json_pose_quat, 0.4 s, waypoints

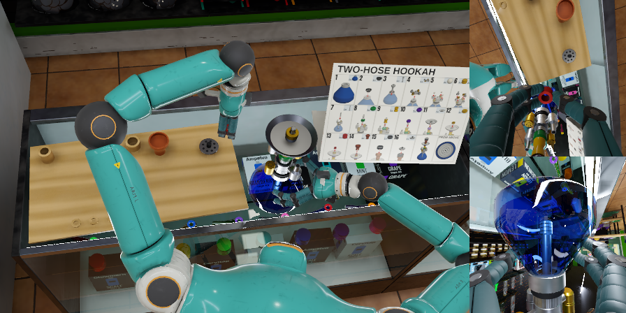R 409 31 85, 9 90 -42, -100 9 -2, 93, tips 0 -56 145, 12 61 147, -12 48 146. L 418 195 253, 0 1 -100, 100 5 0, 11, tips 0 14 145, 12 -14 146, -12 -14 146. Base. Camera -257 95 1190, 54 6 -84, 22 -97 7
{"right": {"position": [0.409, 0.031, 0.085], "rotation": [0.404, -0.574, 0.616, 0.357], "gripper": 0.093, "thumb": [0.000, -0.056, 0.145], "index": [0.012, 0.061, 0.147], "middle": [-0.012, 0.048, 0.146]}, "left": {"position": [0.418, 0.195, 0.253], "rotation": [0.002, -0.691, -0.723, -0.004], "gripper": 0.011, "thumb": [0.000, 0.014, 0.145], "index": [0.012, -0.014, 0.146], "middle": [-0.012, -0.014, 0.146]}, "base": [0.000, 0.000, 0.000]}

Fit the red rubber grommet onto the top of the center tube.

{"right": {"position": [0.407, 0.032, 0.078], "rotation": [0.397, -0.576, 0.618, 0.359], "gripper": 0.077, "thumb": [0.000, -0.049, 0.146], "index": [0.012, 0.058, 0.147], "middle": [-0.012, 0.044, 0.147]}, "left": {"position": [0.420, 0.111, 0.308], "rotation": [-0.001, -0.648, -0.762, -0.002], "gripper": 0.000, "thumb": [0.000, 0.004, 0.141], "index": [0.012, -0.006, 0.143], "middle": [-0.012, -0.005, 0.143]}}
